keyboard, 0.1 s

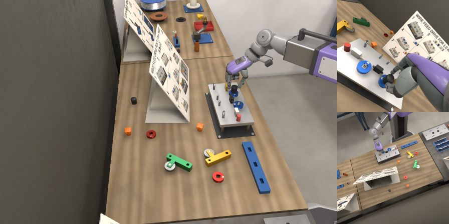R 248 717 956, 0 100 0, -100 0 -7, 12, tips 15 25 122, 16 68 123, 6 35 80, -9 31 74, -18 32 64. Base. Camera 834, -3 67 75, 100 5 0

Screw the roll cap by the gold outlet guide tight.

> x2 thumb -7 2 0 index 6 -2 -1
